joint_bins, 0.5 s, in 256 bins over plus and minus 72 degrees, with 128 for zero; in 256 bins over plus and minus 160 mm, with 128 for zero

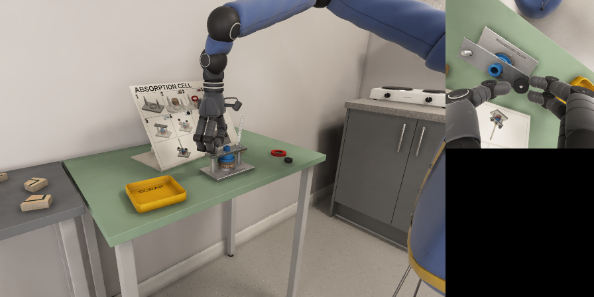R joints 119 12 -114 104 -66 22 73, 699 78 88, 1 0 -100, -32 95 0, 29, tips 0 -27 158, 15 25 160, -15 25 160. Torso joints 546. Base. Camera 169 646 359, 62 -71 -33, -75 -66 1

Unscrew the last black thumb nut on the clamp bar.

121 130 137 127 118 124 218 50 128 128 128 128 128 128 128 128 128 127 128 128 128
